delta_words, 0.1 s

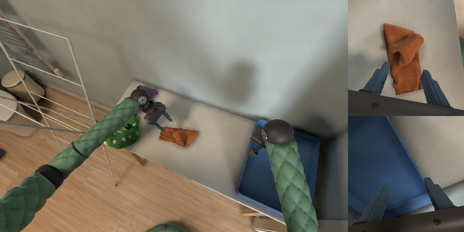R 310 768 263, 11 99 13, -74 0 67, 66. L -110 847 422, 50 82 -27, -57 7 -82, 58. Base. Camera 953, -7 87 49, 100 8 0

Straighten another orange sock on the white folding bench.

R right 0 L right 16 up 2 near 4 tipaway 4 cw 8 tipleft 2 close 8 B500500500
